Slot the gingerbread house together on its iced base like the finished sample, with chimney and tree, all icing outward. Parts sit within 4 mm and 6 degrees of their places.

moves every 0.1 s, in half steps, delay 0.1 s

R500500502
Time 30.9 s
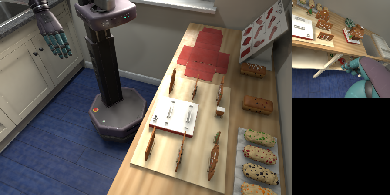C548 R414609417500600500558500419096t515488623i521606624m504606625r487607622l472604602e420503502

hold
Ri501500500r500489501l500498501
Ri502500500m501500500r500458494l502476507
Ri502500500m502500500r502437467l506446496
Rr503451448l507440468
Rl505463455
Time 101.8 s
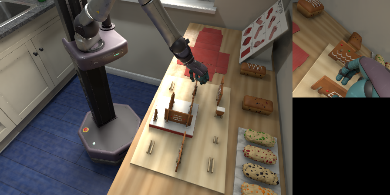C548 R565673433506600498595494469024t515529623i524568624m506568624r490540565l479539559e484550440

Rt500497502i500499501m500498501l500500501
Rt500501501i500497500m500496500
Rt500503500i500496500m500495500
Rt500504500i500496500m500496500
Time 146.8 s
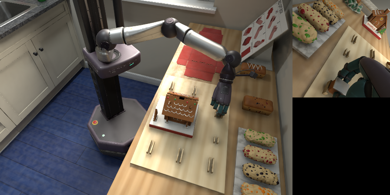C548 R585679389500600500469500405016t515533623i524564624m505564624r490540563l479539557e529624481

Rt504533484i497481493m500483492r500500497l500500498
Rt503529487i498484494m502486493r500500497l500500498
Rt502524490i499487495m502489495l500500498
Rt501521492i499489496m500491496r500501497l500501498
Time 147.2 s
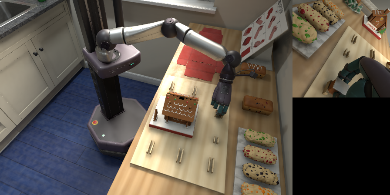C548 R585679389500600500469500405016t515532623i523563625m506563624r490540559l479540554e529624481

R498490500t501516494i499491497m499493497l500501498
R496474499t501515495
R494444499r499501499l500501499
R489406498t501520493i499489496m500490496l500501499
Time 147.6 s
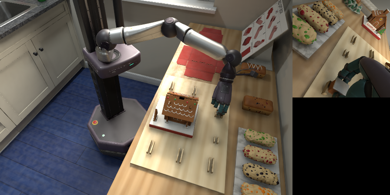C548 R585677389500600500469500405017t515531623i523563625m506563624r490541557l479541552e529623481

R471376497t502524491i499487496m500489495r500501499
R442360495t502526490i498487496m500488495r500502499
R407372495t503527490i498486496m499487495
R381396494t503526490e476438555
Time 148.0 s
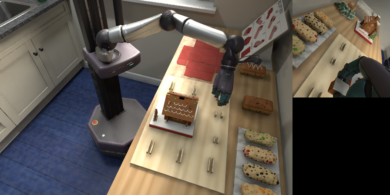C548 R579657389500600500469500405016t515532623i523563625m507563624r490543556l478542551e526614482

R362422494t502525491e475448562
R355440495500502500500t502522492i498488496m500489495
R356448495t502519494i498490497m500491497
R361452496t502516495i499492497m500493497
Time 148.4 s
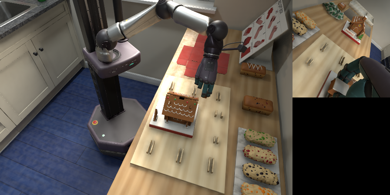C548 R557644388501600500469500405017t515531624i524563625m506563625r490543556l478542551e522604491

R381462496t501514496
R410478497t501513496i499493498m500494498
R445500498
R471514497t502516495m499493497
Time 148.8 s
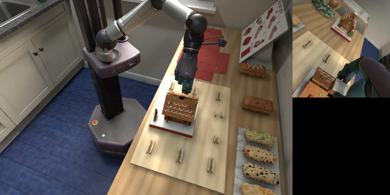C548 R539638387501600500469500405017t515531624i524563625m507563625r490543556l478542551e516595497

R488518500i499492497
Rt502517495i499491497m499491497
Rt502518494
R498500500t502519494i498490497m500491497
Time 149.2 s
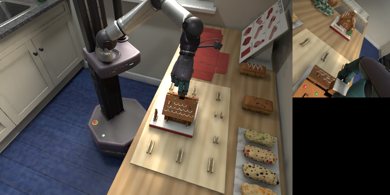C548 R537641387500600500469500405017t515531624i524563625m506563625r490543556l478542551e515595498

hold
Ri499491497
R496498501500500498500t502517495m500492497
R492498501496500491500
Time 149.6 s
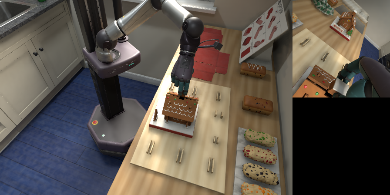C548 R537641387500600500468500405017t515531624i524563625m506563625r490543556l478542551e516595498

R488498502494500479500t502516495i499492498
R485500505490500467500m499493497
R481500506488500459500t502515495i498493498
R483500507486500460500t502514496m500494498
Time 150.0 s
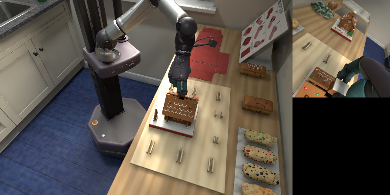C548 R536641387513599496469500405017t515531624i524563625m506563625r490543556l478542551e513592501

R483500505487500466500t501513496i499493498
R489506504491502475500
R490510502495502485500
R492510501
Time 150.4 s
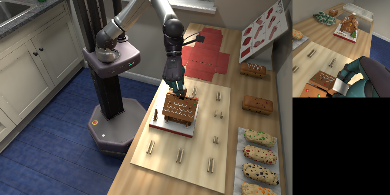C548 R534641388531595490468500405017t515531624i524563625m507563625r490543556l478542551e507586506

R492506501500500500500t501512497i499494498
R498502500504500509500
R504500499508500523500
R513502495511500535500m499495498
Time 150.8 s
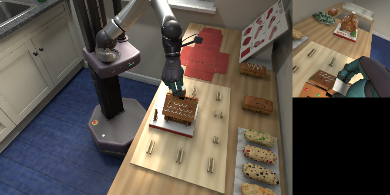C548 R534643388530595490468500405018t515530624i524562625m507563625r490543556l478542551e507586507

R517504495514500542500t502512497
R517512495514500542500
R513516493513500534500t501511497i499495499
R507520497508500523500
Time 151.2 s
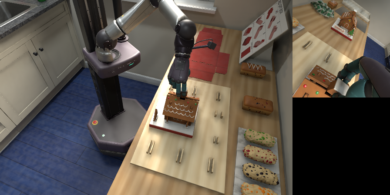C548 R536644387507600497468500405017t515530624i524563625m506563625r490543556l478542551e514593502

R504518497
hold
Rt504511497i499494498m500493497
hold
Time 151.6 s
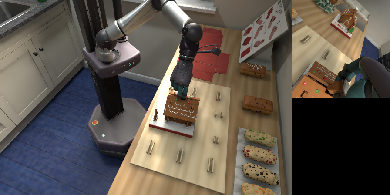C548 R536646386500600500468500405015t513532623i523562625m506563625r490543556l478542551e517596498

R500502502
hold
Rt504512497i499493498
R503500504497500507500m500494498
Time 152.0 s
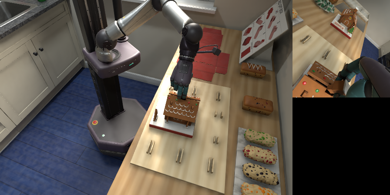C548 R536646386500600500468500405016t514531624i523562625m506562625r490543556l478542551e517596498

R507496505494504520500t504514496e525546505
R511494506494506532500t504514496e538572499
R513494504501504536500e541574480
R510496500506502533500t504513497e529552470
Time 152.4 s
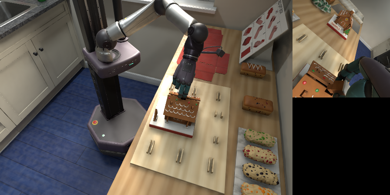C548 R537646387488599498466493406017t515531624i523563625m506563625r490543556l478542551e520602499

R506498499507500527500
R500500500505500517500t503512497i499494498m500494498
R496500503504500509500t503511497m500495498
R496500503503500504500t503510498i500495499
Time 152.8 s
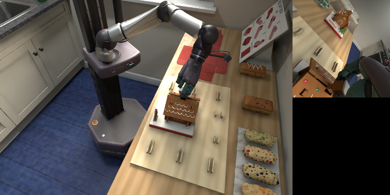C548 R538645387473596501467492406017t515530624i523562625m506563625r490543556l478542551e524609495

R496500501m500496498
Rt502509498i500495499
Rt501508498i499496499m499496499
Rt501506498i499497499m499497499r500499501l500500501
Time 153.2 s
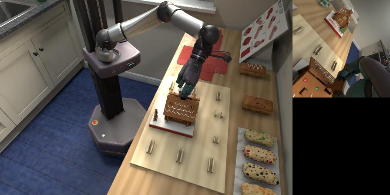C548 R538645387472596502467492406018t516530625i524563625m507563625r490543556l478542551e524609494

Rt501505498m500498499r500499502l501499502
Rt501504499i500498499m500498499r500499503
R498498498505498503500t501508498i500496499m500497499l501499502
R497498494509496506500t502513497i499494499m500494498l500500501
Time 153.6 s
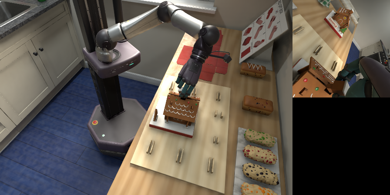C548 R538645387472596502467492406019t516529624i523563625m506563625r490542558l479541553e524609494

R495500495510498510500t502519495i499491498m500491497r500500499l500500499
R495500497509498513500r500501498l500501498
Rt501515495i499492497m499493497
Rt501511497i499494498m499495498r500501498
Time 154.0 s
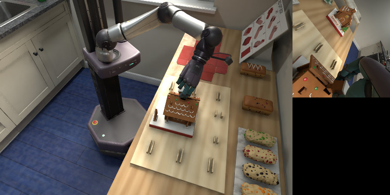C548 R537645387466594507469495405017t516531624i524563626m507563625r490543557l478541552e524609491

Rt501508498i499495499m499496499l500500499
Rt501506498i499496499m500497499
Rt500505499i499497499r500499501l501500501
Rt500504499i500497499m500498499r500499503l501499502
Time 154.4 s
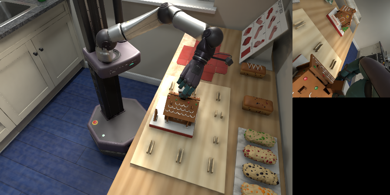C548 R537645387465593507469495405018t516530624i523563626m506563626r490543556l478542551e524609490

R500500500501500506500r500499504l501499503
R504502497507500513500t500507498e514532475
R506506497508500521500m500497499r500500501
R507510497511500524500r500500499
